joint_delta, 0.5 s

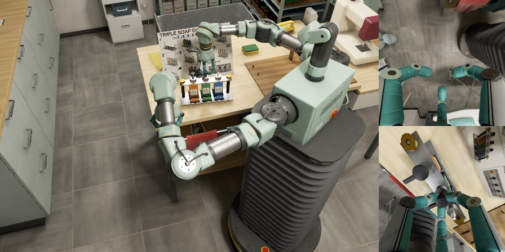R joints 91 7 -88 60 -127 111 -66, 605 -21 174, 1 0 -100, -12 -99 0, 20, tips 0 -18 146, 15 8 146, -17 9 146. L joints 97 84 -65 116 -146 161 -126, 321 460 314, 0 0 -100, 0 -100 0, 44, tips 0 30 132, 26 -15 133, -26 -15 133. Torso joints 432. Base. Camera -349 936 1231, 51 -44 -74, -69 -73 -4

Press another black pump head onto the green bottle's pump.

R526504499504511521491517t500491500i508505501m493505500 L500500500500500500500499t500500500i500500500m500500500 B500500500
